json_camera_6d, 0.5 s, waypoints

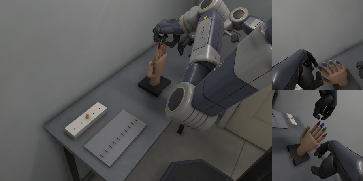R 220 -164 890, -36 65 67, -93 -27 -24, 30, tips 15 24 124, 24 69 125, 6 69 125, -10 40 66, -21 39 59. L 101 -178 774, -16 57 80, 81 54 -22, 6, tips 17 -31 106, 18 -63 108, 6 -43 73, -10 -41 62, -21 -39 59. Base. Camera 650, 9 -71 -69
{"right": {"position": [0.220, -0.164, 0.890], "rotation": [-0.025, 0.714, -0.700, -0.933, -0.268, -0.241], "gripper": 0.030, "thumb": [0.015, 0.024, 0.124], "index": [0.024, 0.069, 0.125], "middle": [0.006, 0.069, 0.125], "ring": [-0.010, 0.040, 0.066], "little": [-0.021, 0.039, 0.059]}, "left": {"position": [0.101, -0.178, 0.774], "rotation": [0.564, -0.615, 0.551, 0.809, 0.544, -0.221], "gripper": 0.006, "thumb": [0.017, -0.031, 0.106], "index": [0.018, -0.063, 0.108], "middle": [0.006, -0.043, 0.073], "ring": [-0.010, -0.041, 0.062], "little": [-0.021, -0.039, 0.059]}, "base": [0.000, 0.000, 0.000]}

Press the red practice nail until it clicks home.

{"right": {"position": [0.220, -0.164, 0.890], "rotation": [-0.025, 0.714, -0.700, -0.933, -0.268, -0.241], "gripper": 0.030, "thumb": [0.015, 0.024, 0.124], "index": [0.024, 0.069, 0.125], "middle": [0.006, 0.070, 0.125], "ring": [-0.010, 0.040, 0.066], "little": [-0.021, 0.039, 0.059]}, "left": {"position": [0.103, -0.177, 0.774], "rotation": [0.563, -0.614, 0.553, 0.811, 0.538, -0.228], "gripper": 0.007, "thumb": [0.018, -0.031, 0.106], "index": [0.018, -0.062, 0.108], "middle": [0.006, -0.043, 0.074], "ring": [-0.010, -0.040, 0.066], "little": [-0.021, -0.039, 0.059]}, "base": [0.000, 0.000, 0.000]}
